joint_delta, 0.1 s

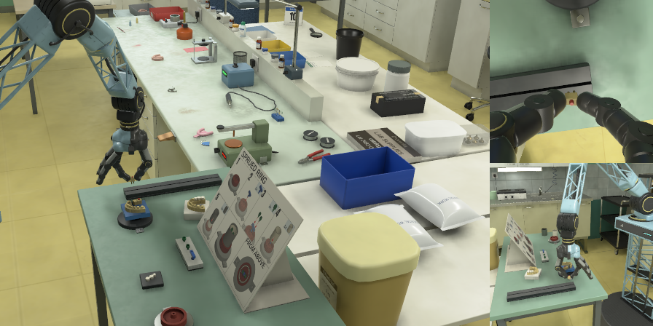R joints 20 43 34 113 -39 36 -111, 659 75 935, 0 0 -100, -87 49 0, 10, tips 0 -18 176, 30 105 171, 0 16 178, -30 108 170. Torso joints 581. Camera -192 -1585 1974, 55 69 -47, 79 -61 3

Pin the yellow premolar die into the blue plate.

R511458485520553498587490t500503499i500500500m500494498r500498501
